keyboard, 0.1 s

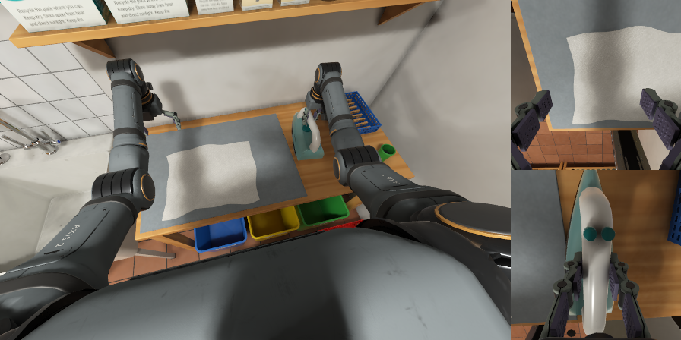R 233 601 568, 1 99 10, 99 -3 16, 28. L -342 540 454, 0 100 0, 97 0 22, 106. Camera 760, 0 88 47, 100 0 0

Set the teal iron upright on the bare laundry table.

R> d21 f1 s3 q1 x28
